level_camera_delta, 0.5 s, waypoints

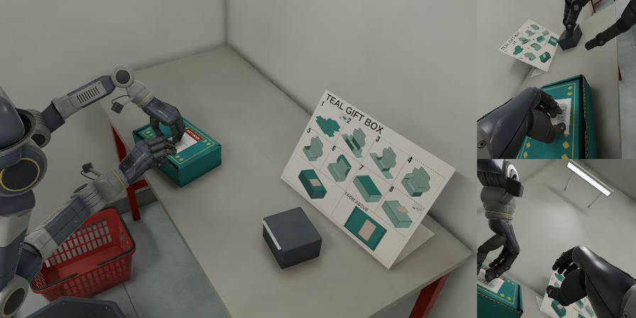R -200 808 947, 71 43 56, 33 -91 26, 32, tips 15 24 124, 21 70 125, 4 71 125, -12 70 121, -28 73 110. L -218 886 1102, 7 100 0, -95 7 30, 18, tips 16 -31 124, 21 -63 126, 4 -64 125, -12 -65 122, -28 -65 109. Base. Camera 1774, 0 66 75, 100 0 0

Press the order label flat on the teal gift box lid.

R502496491500500500564t500464498i500533499m500536500r500535500l500528495 L497477499500500499578t499545498i500458499m500458500r500458499l500464495 B500500500
